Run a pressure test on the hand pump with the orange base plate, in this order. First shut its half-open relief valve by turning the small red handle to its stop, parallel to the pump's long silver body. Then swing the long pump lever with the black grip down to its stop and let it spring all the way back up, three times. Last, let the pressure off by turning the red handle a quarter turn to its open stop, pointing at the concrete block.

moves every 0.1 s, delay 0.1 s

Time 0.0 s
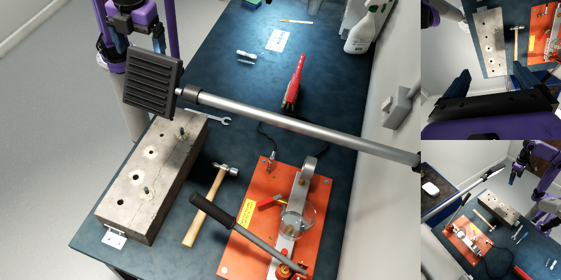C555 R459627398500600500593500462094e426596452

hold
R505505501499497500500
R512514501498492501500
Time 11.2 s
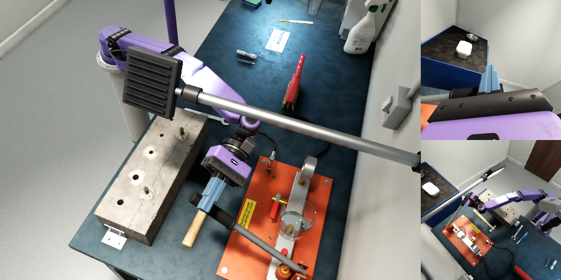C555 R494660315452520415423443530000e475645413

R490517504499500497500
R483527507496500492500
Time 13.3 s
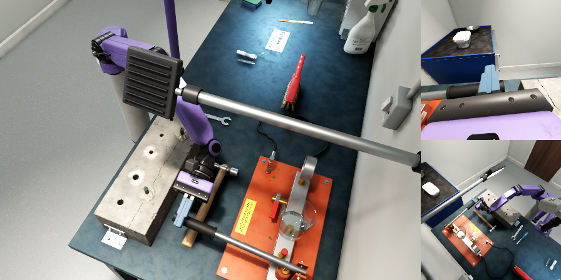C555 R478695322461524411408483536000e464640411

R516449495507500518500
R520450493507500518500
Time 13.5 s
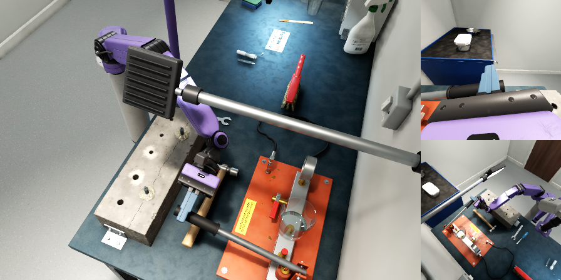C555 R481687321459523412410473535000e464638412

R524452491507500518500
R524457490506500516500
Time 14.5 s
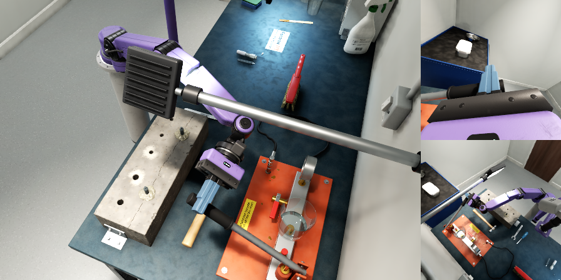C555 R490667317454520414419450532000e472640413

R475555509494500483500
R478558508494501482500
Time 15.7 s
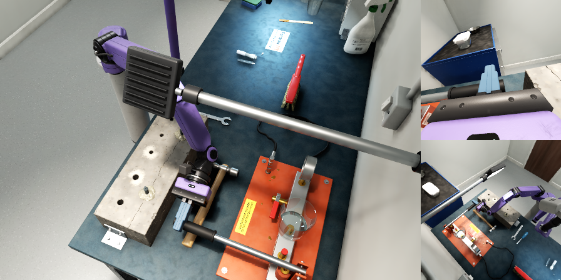C555 R476709323465522409407506537000e465647408

R503479499508499512500
R506462497508500515500
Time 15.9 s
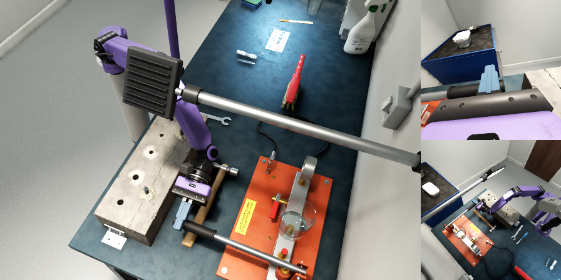C555 R477707323464523410407498536000e465646408

R510451495507500517500
R513448494507500517500
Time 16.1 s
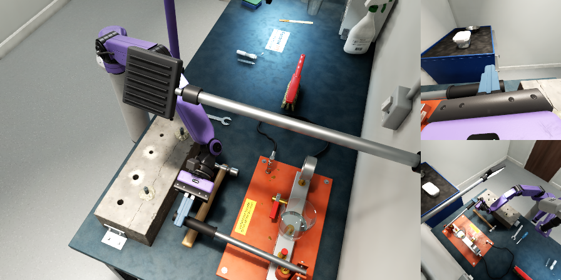C555 R479694322461524411408481536000e465639411

R516448493507500517500
R519449492507500518500
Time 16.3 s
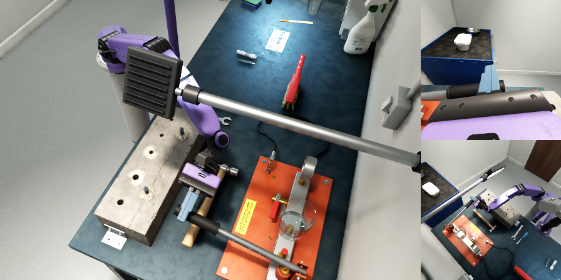C555 R481686321458524412411471535000e466637412

R521452492506500517500
R522460492505500515500
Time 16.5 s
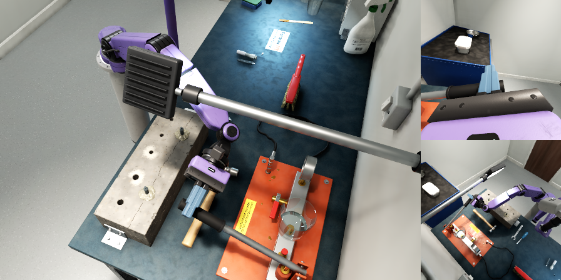C555 R486675319455522413416457533000e468636413

R522468492505500513500
R518477493504500510500
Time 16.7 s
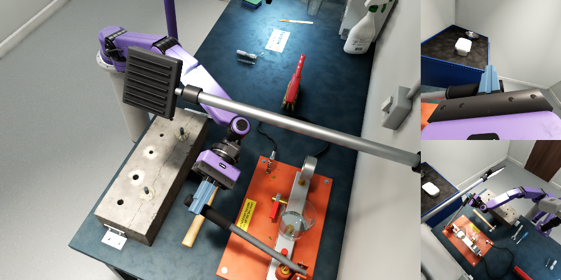C555 R492665317452521415422445530000e473641413

R512485496502500507500
R502497499500500502500
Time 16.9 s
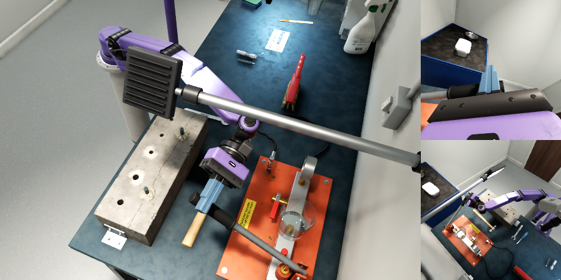C555 R494662316451520415425441529000e475643413

R493510503498500496500
R484522505496500490500
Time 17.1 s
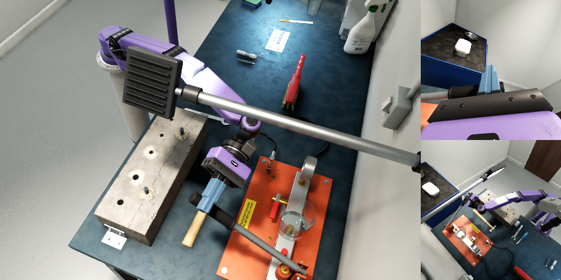C555 R493662316451520415425442530000e476645413

R478533508494499486500e478479500
R472547510495501484500
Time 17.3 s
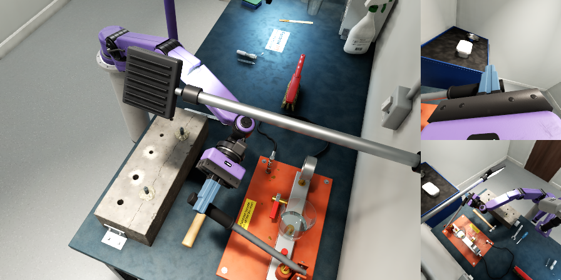C555 R490668318455520413418453532000e470637414

R472556511495501484500
R475559510496501484500
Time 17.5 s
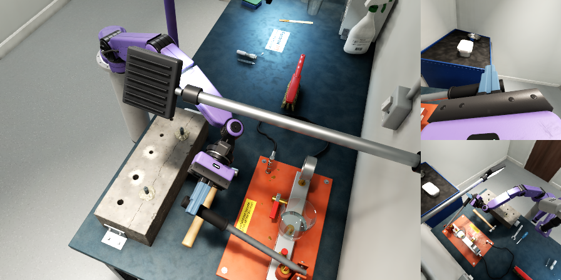C555 R485677320458520412413465534000e466636413

R479561508496501483500
R483560507497501484500
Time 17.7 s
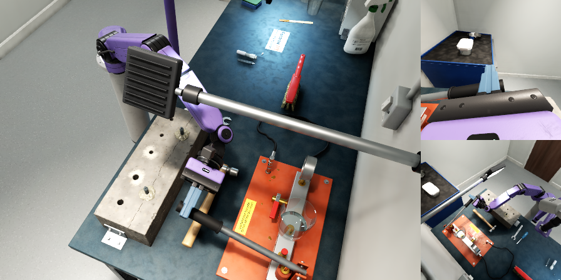C555 R482684321460521411410475535000e465636413

R487558505498501486500
R491553503498501488500
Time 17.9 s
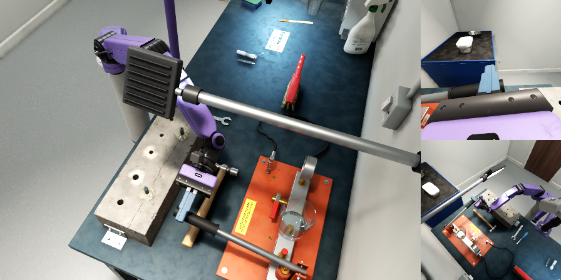C555 R478696322462522410407489536000e464640411

R494547502499500490500
R496543502500500491500
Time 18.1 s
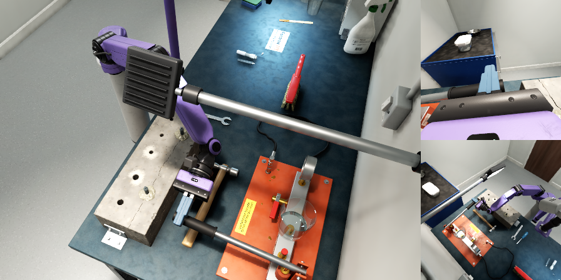C555 R477701323463521410407496537000e464642410

R497540501500500492500
R499534501500499494500
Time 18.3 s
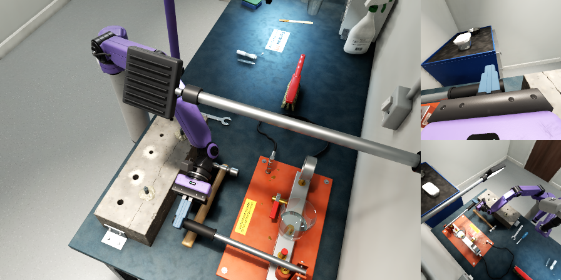C555 R476708323465521409407504537000e464647409

hold
hold
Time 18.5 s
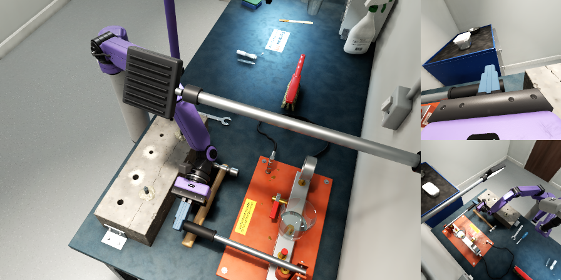C555 R476709323465521408407507537000e464648408

R500518500
hold
R501507500505500503500
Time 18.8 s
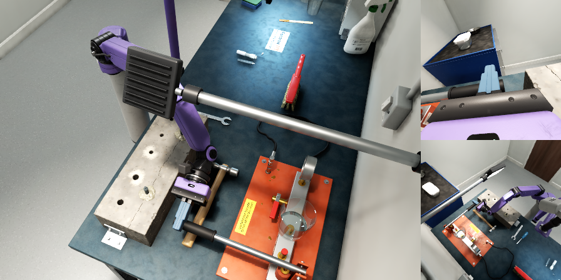C555 R476709323466521408407507537000e464648408

R502487499507500509500
R505468498508500514500
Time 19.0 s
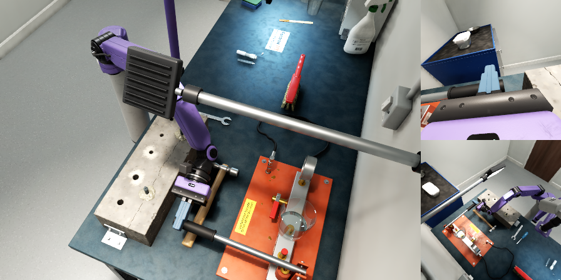C555 R476706323464523410407499537000e464645409

R508453496508500517500
R512448495508500517500
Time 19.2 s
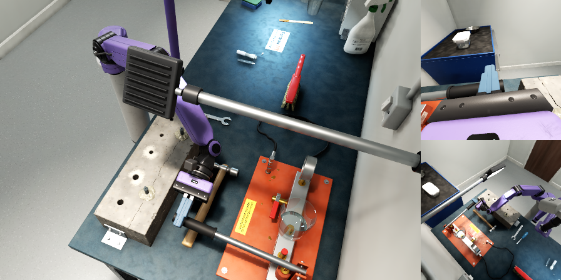C555 R477699322462524411408489537000e464643410

R515449494507500517500
R519451493507500518500
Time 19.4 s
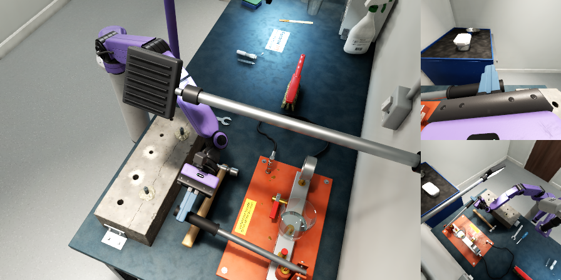C555 R481685321458523412411471535000e465636412

R522453492507500518500
R523457491506499516500
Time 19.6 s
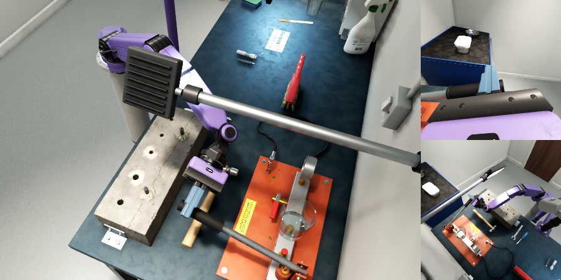C555 R485677320455522413415460534000e467636413

R523462490505499514500
R519470491504500511500
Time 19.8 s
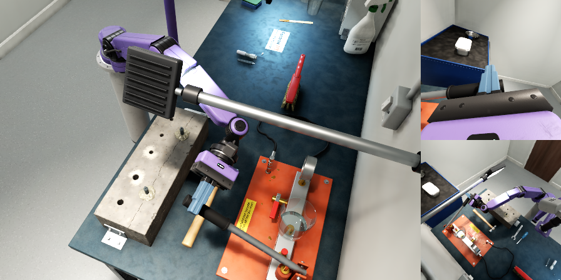C555 R490668318453521414420449531000e470638414

R512480494
R506488497
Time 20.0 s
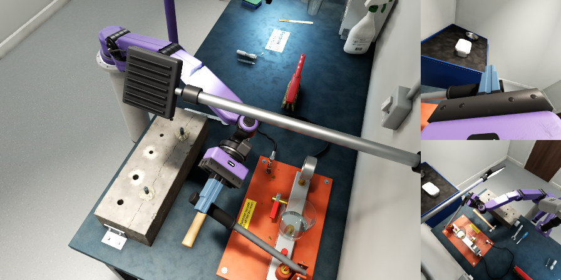C555 R494661316451520415424443530000e475644413

R503495499
hold
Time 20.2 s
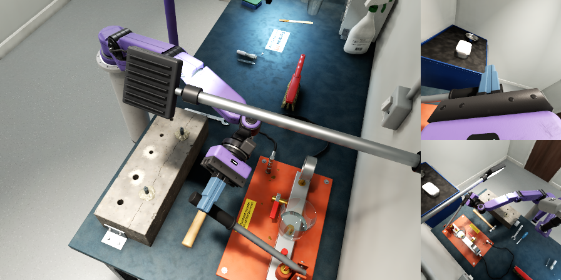C555 R494660315452520415424443530000e476645413

hold
R506499512
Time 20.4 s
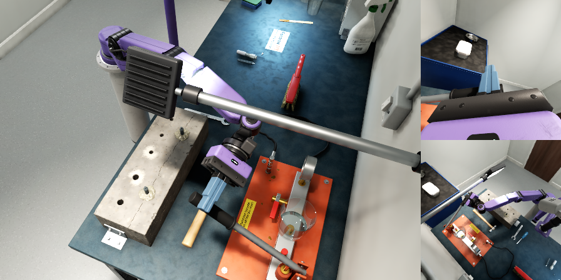C555 R494660315452520415424443530000e476645413

R512500525
R518505533502500497500
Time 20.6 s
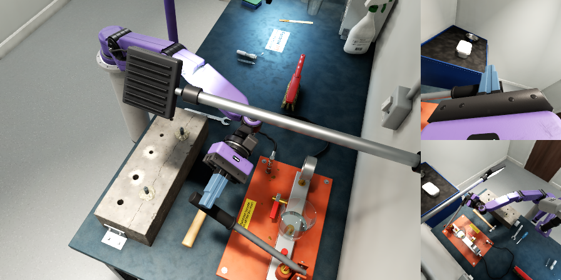C555 R496660319452520415424443530000e476643414

R519512533503501493500
R521520527505501488500
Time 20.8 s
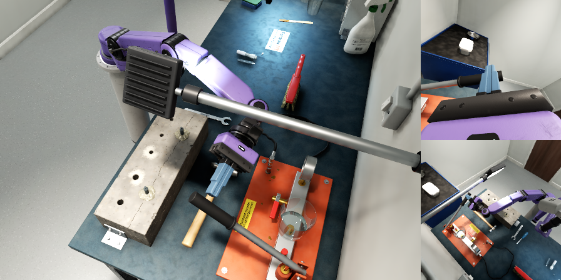C555 R501662328453524415421446529000e478637420

R518527517507501485500
R518529511508501484500
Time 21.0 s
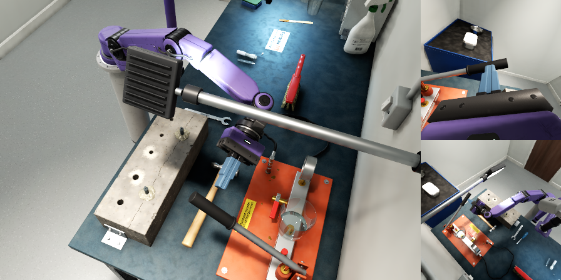C555 R505668332455534417415454527000e479637422

R519530510508501483534
R519530510508501483500
